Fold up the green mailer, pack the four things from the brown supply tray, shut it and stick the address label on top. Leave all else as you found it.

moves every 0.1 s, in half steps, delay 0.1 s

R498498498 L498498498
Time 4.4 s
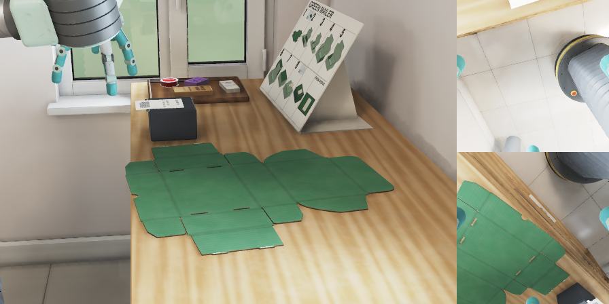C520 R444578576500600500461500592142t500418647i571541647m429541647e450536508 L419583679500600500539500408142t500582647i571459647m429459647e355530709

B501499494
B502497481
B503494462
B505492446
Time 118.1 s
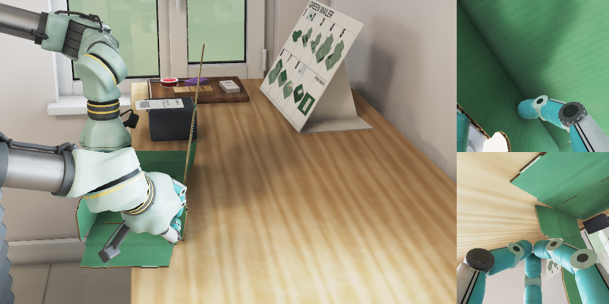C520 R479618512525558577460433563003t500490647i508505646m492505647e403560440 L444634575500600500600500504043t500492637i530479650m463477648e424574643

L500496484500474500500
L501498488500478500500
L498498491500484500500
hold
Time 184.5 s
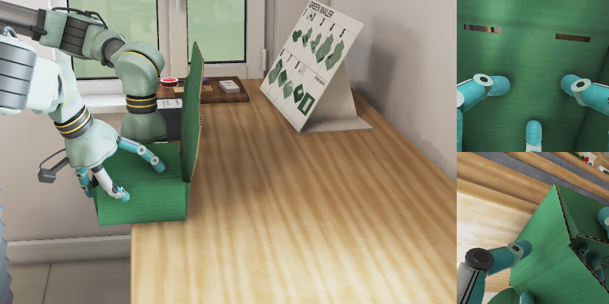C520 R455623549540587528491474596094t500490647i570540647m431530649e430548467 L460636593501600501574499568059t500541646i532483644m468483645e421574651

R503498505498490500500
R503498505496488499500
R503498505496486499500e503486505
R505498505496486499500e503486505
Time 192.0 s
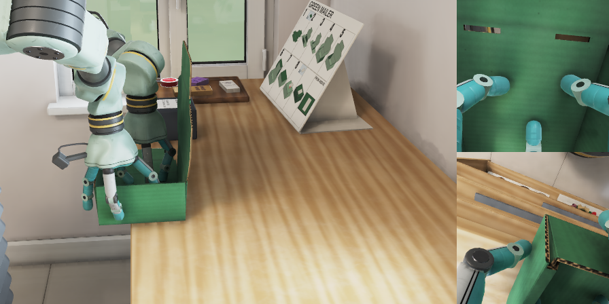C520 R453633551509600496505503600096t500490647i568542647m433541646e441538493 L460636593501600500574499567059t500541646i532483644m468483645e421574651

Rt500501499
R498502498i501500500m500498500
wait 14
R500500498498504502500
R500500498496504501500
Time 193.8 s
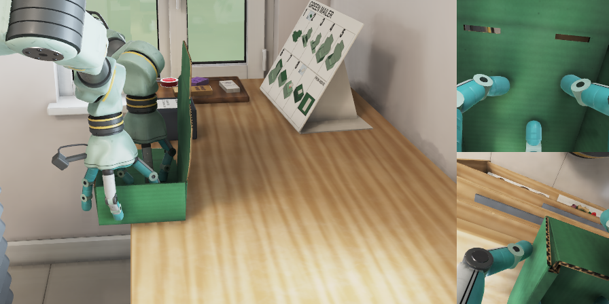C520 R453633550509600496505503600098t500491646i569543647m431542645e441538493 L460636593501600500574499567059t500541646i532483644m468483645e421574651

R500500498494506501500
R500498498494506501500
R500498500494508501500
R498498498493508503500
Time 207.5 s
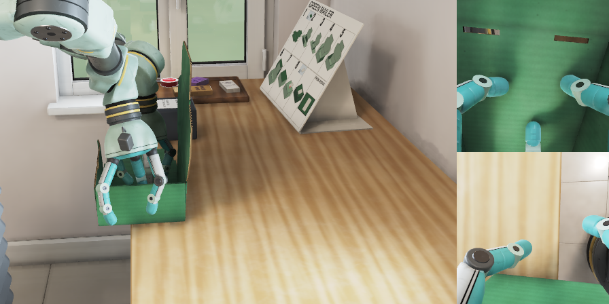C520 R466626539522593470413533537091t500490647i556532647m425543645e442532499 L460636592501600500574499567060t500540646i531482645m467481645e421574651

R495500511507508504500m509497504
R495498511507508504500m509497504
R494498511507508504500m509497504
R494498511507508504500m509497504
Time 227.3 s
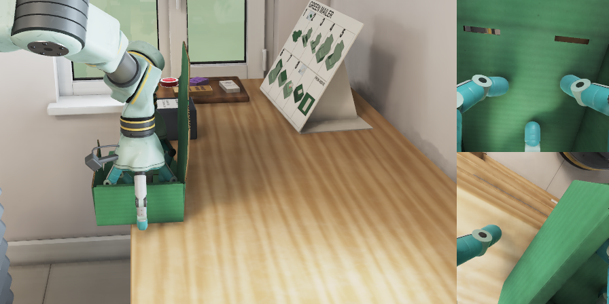C520 R463634552500600500488500599074t500455647i539522647m461523647e442537496 L460636592501600500574499567061t500540646i532482645m467480645e421574651

R500456500
R502444500
R502434500500502500500
R501430496
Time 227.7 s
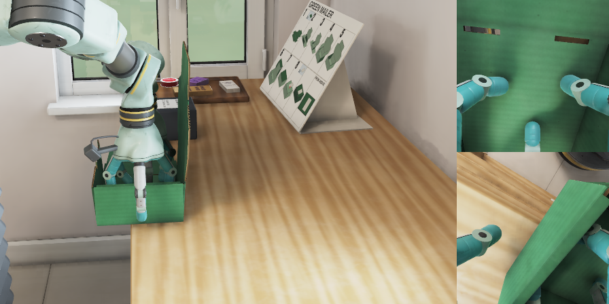C520 R463628551500600500488500599074t500455647i539522647m461523647e441533495 L460636592501600500574499567061t500540646i532482645m467480645e421574651

R500430490e488452487
R502436480e486456480
R504454474
R503478470
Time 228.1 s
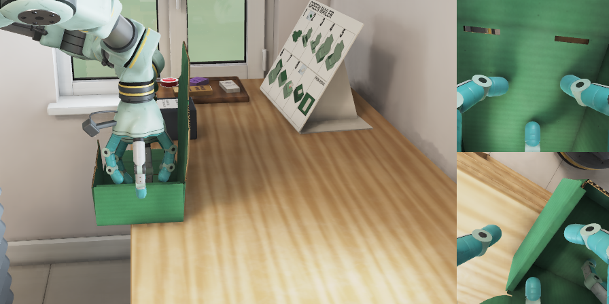C520 R463617550500600500489500599074t500455647i539522647m461523647e439525493 L460636592501600500574499567061t500540646i532482645m467480645e421574651

R503498476
R503510486
R501514494
R500514500
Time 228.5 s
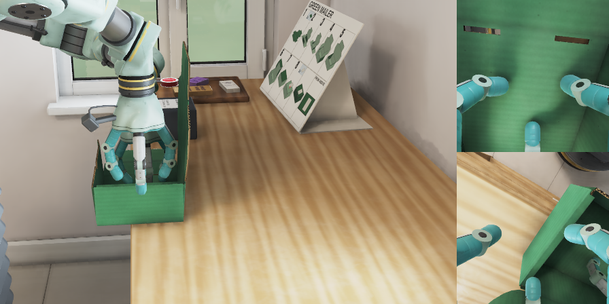C520 R464615546500600500489500599074t500455647i539522647m461523647e438524489 L460636592501600500574499567061t500540646i532482645m467481645e421574651

R500512502
R500510502
R498510500
R498514500
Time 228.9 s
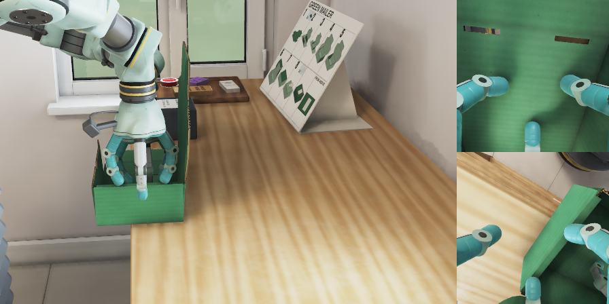C520 R464617546500600500489500599074t500455647i539522646m461523646e438525489 L460636592501600500574499567061t500540646i532482645m467481645e421574651

Ri499501500
R498516500
R498516500i499501501m500500501
hold
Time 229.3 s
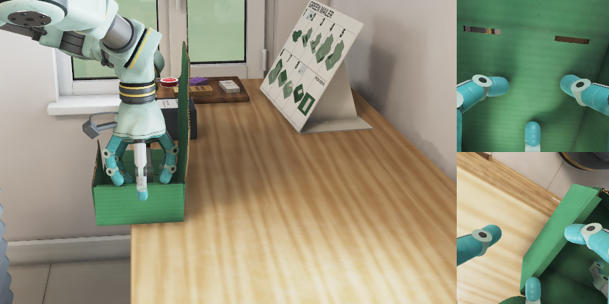C520 R464617546500600501489499599074t500455647i540522646m461523646e438526489 L460636592501600500574499567061t500541646i532482645m467481645e421574651

hold
hold
R496508499i498501502 L493512503
R496500501m499499501 L493506503
R498490502 L493496505
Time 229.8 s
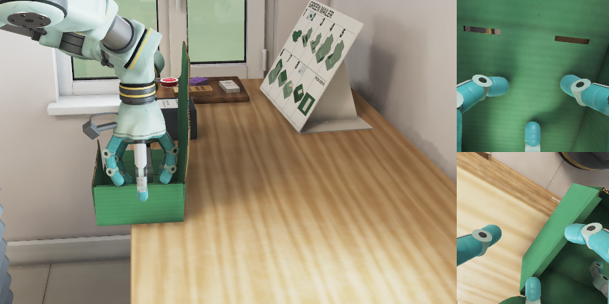C520 R464617546500600502489498599074t500455647i540522646m461523646e438526488 L460636592501600500574499567061t500541646i532482645m467481645e421574651

R497480505496498499500 L493484505
R497476512498490500500 L492464507500504500500
R494476519498480500500i500500499 L490442506500510500500t500502500i503498501m497498501
R493482523500470500500m501501500 L487426512500516500500
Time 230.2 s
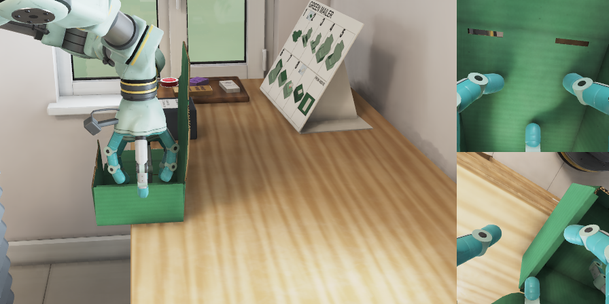C520 R464616546500600500487500599074t500455647i538523648m460522647e438524489 L460634593500600500574500567070t500544647i537479646m463479646e421573652

R492486525500464500500 L484422515500516500500
R492490527500460500500i501500500 L478422524500512500500
R492490529500460500500 L475424531500508500500
R492490525500466498500 L475436531
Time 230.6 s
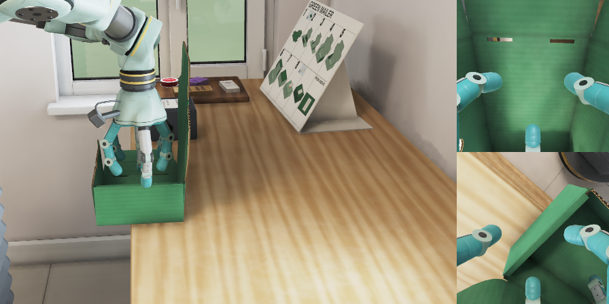C520 R463613550499600500469500595074t500455647i538523647m461523647e439524491 L458622595500600500580500561073t500545647i538478647m462478647e422564656

R493492521500474498500 L479450528
R494494511 L486470517
R495496505500492500500
L498494502
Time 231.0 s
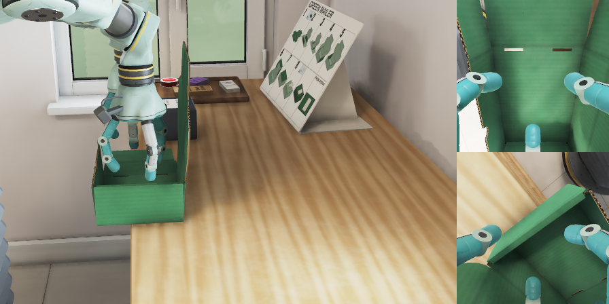C520 R463612554500600500453500588074t500455647i539523647m461523647e439525493 L454613600500600500581500559073t500545647i538478647m462478647e421558662

hold
hold
hold
hold
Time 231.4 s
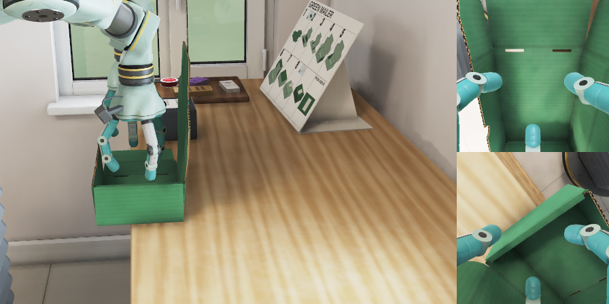C520 R462612554500600500452500588074t500455647i539523647m461523647e439525493 L454613600500600500581500559073t500545647i538478647m462478647e421558662

hold
hold
L498498498
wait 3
R497498505500494500500 L497498514t500504500i504498500m496498500
R495498511500486500500 L496498528t500512500i511494500m489494500
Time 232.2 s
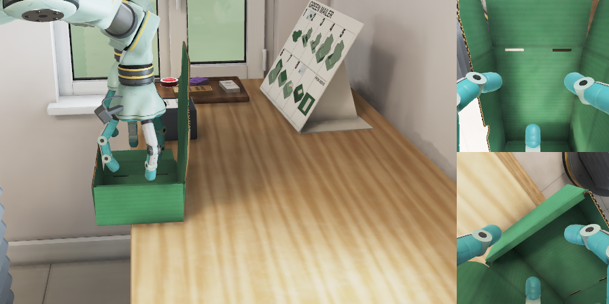C520 R462612554500600500452500588074t500455647i539523647m461523647e439525493 L454613600500600500581500559073t500545647i538478647m462478647e421558661

R496500520500476500500 L496498548t500520500i518490500m482490500
R496500526500466500500 L494498562t500523500i522487499m478487499
R497502530500462500500 L494498574t500526499i523487499m477486499
R497502532500460500500 L493498578t500517500
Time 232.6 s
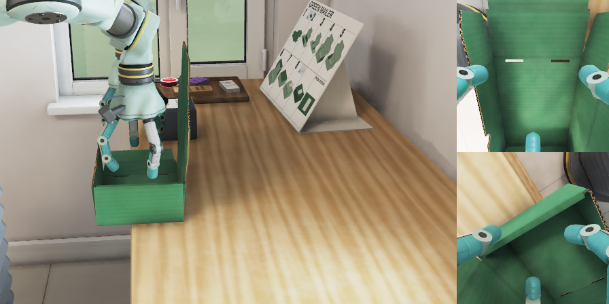C520 R462612557500600500443500582074t500455647i539523647m461523647e440526495 L454613606500600500581500559112t500565647i555468648m445468647e419558667

R495504532500460500500 L494498581
R495502532500458498500e508514530 L499498580t500502500m498499500
R495502530500458498500 L507500579t500501500
R494504527500460498500 L514502577
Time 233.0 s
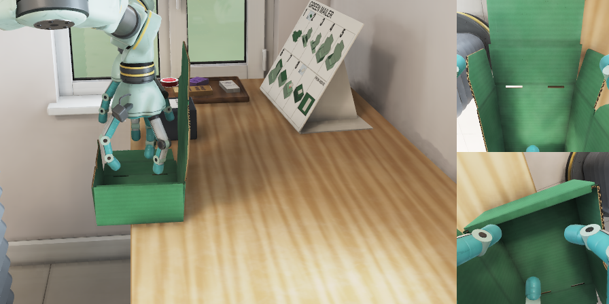C520 R462613562500600500425500566074t500455647i539523647m461523647e441529499 L453613619500600500581500559142t500582647i571459646m429459646e412557677

R494514525500464500500 L521506574
R495530523500468500500 L523508571
R498548518500474500500 L524508569
R499560512500480500500 L524506569
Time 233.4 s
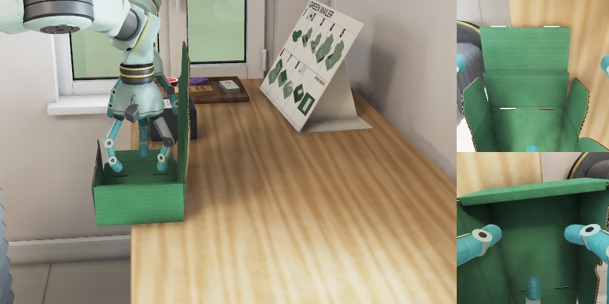C520 R461615567500600500412500548074t500455647i539523647m461523647e442532503 L457614632500600500581500559142t500583647i571459646m429459647e408556683

R499568506 L526508569
R497570503 L529508564
R496566501 L542510552
R496558499 L553512536
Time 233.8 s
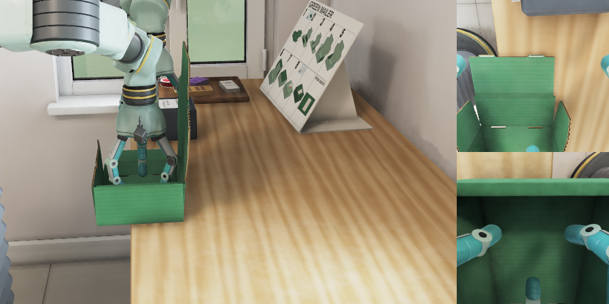C520 R462626569500600500409500540074t500455647i539523647m461523647e444541506 L461616644500600500581500559142t500583647i571459646m429459647e405555686

R497542497 L565514522
R497530497 L569518513
R497520497 L558526507
R496518499 L543538501
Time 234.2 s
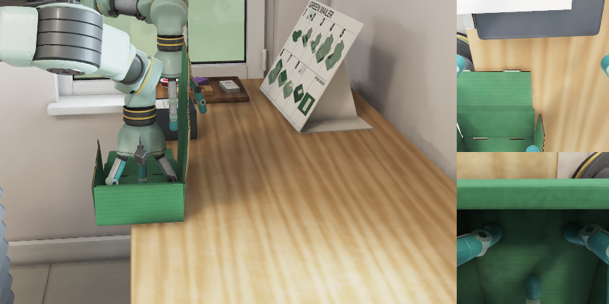C520 R461635569500600500409500540074t500455647i539523647m461523647e444547507 L471619649499600500581501559142t500583647i571459646m429459647e409556682

R497518497 L526554495
R498520500m499500500 L515564489
R498520498i499500500 L509560486
L503548484
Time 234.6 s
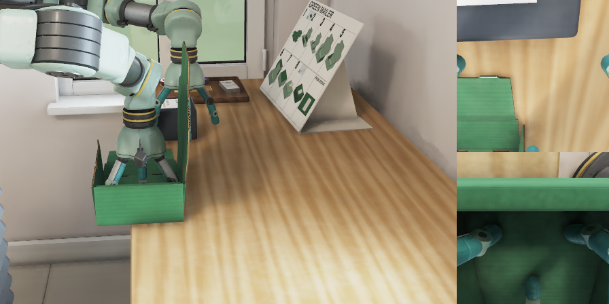C520 R461636569500600500408500540074t500455647i540523646m462522646e444548507 L477627649500600500581500559142t500583647i571459646m429459647e413560676

R497520497m498500501 L502528490
R497520497i498499501
hold
Rm497499502
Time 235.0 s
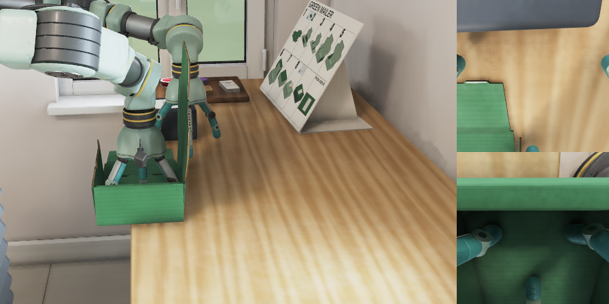C520 R461636569500600500409500540074t500455646i540523646m462523646e444548507 L478633647500600500581500559142t500583647i571459646m429459647e413564673

Ri497499502
hold
hold
Rm496500502
Ri496499502 L500500498
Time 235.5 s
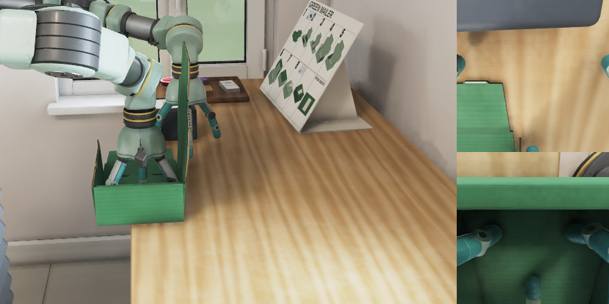C520 R461636569500600500408500540074t500455646i540523646m462522646e444548507 L478633647500600500581500559142t500583647i571459646m429459647e413564673

hold
Rm495500501
Ri496500501 L500498498
Rm494500501
Ri495500501
hold
R497522497500500498500 L496498499
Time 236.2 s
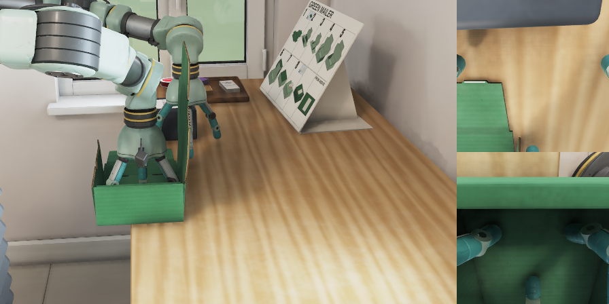C520 R461636569499600500408499540074t500455647i540522647m462522646e444548507 L478633647500600500581500559142t500583647i571459646m429459647e413564673

Rm493501501 L492498498
L482498496
L473498494
Rm493501501 L465498492
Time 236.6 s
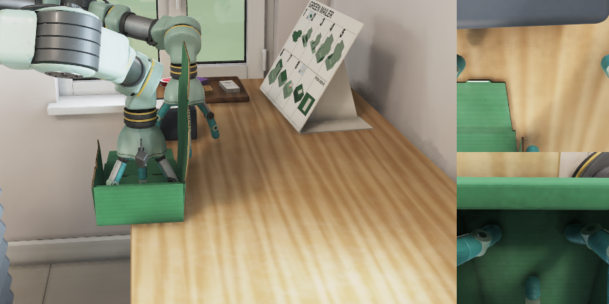C520 R461636569499600500408499540074t500455647i540523647m462522646e444548507 L477633647500600500581500559142t500583647i571459646m429459647e413564674

Ri495500500 L461500491
Rm492501501 L461500489
Ri494500500 L461500489
Rt500500501 L464498488e482512515
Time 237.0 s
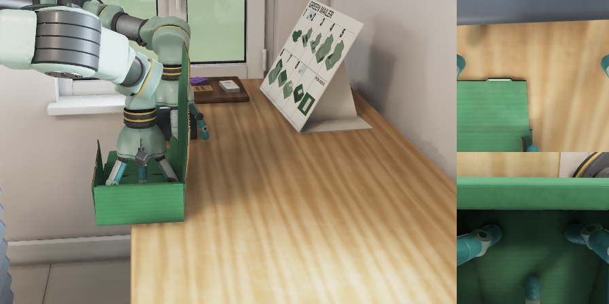C520 R461636569500600500408499539074t500455646i540523646m462522646e444548507 L470633645500600500581500559142t500583647i571459646m429459647e409565678

L465498484
Ri494499501m492502502 L467496481
L470494477
L473494476
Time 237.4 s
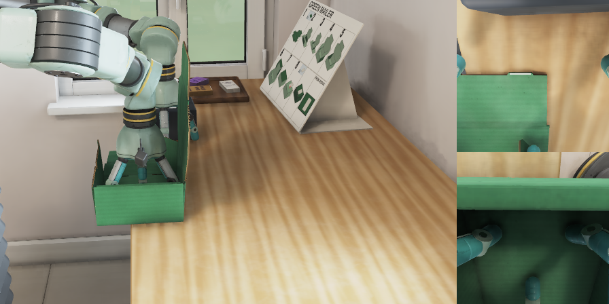C520 R461636569500600500408500539074t500455647i540523646m462522646e444548507 L465633643500600500580500559142t500583647i571459646m429460647e406566681

Rm492502501 L475492472m501498500
Rt500499500m491502501 L476494468500500500500
L479494465500496500500m500497499
L482496463500494502500
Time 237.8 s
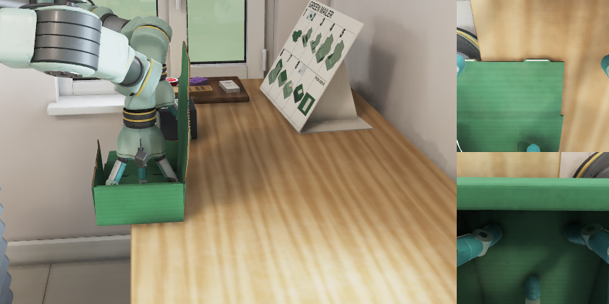C520 R461636569500600500408500539074t500455647i540523646m462522646e444548507 L461632639500600500580499560142t500583647i571459646m430460647e406567682

Rt500499500i493498501 L486498462500490502500m499497499
L490498463500488500500m498497499
L490498461500486500500
L493496459500486500500m498498499
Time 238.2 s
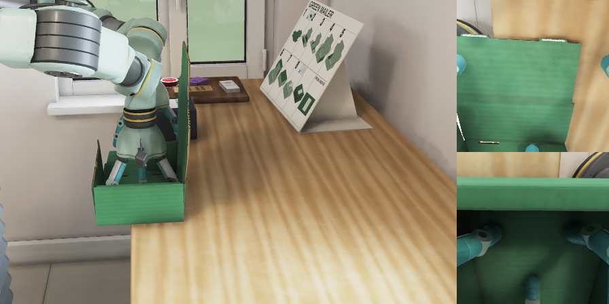C520 R461636569500600500408499539074t500455647i539523647m461522646e444548507 L458632633500600501577500564142t500583647i571459646m430458647e407567680

Rm491503501 L499494459500486500500
L503496460500486500500m498499499
L507498461500486500500
L509500461500486500500m497500499
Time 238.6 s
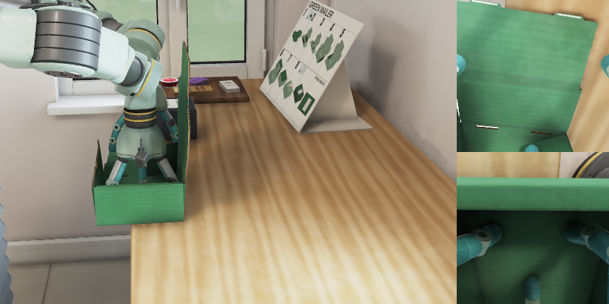C520 R461636569499600500408499539074t500455647i539523647m461522646e444548507 L458632626500600501571500570142t500583647i571459646m430458647e409569677

L512502464498484500500
L513502468498486500500
L513500476500488500500
Rm490503502 L510498484500492500500
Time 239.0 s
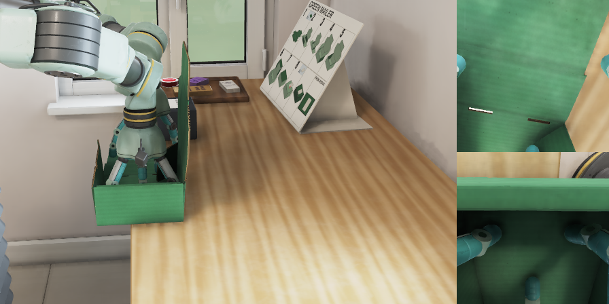C520 R461636569499600500408499539074t500455647i539523647m461522646e444548507 L460632620500600500565500576142t500583647i571459646m429459647e412570672

Rt500499500
hold
Rm490504502
Rm490504501
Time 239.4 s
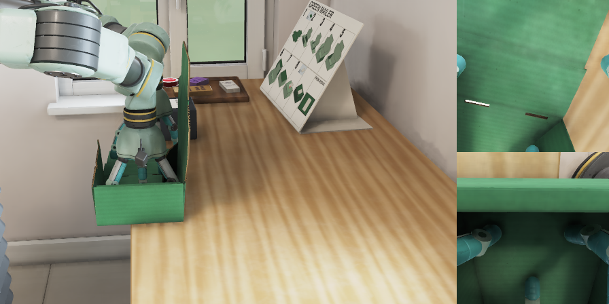C520 R461636569499600500408499539074t500455647i539523647m461522647e444548507 L461632619500600500563500578142t500583647i571459646m429458647e413570670

Lm497500499
hold
hold
hold
hold
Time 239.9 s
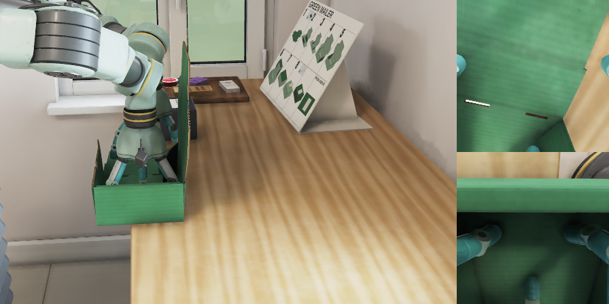C520 R461636569499600500408499540074t500455646i539523646m461522646e444548507 L461632619500600500563500578142t500583647i571459646m428459646e413570670

Rt500500499i494498500m491505501 Lm499500500
Rt500501500
Rt500501500
R498520500 L500500500
Rt500500501i494497501 Lm499501499
hold
Lm500501499
hold
Rt500499500
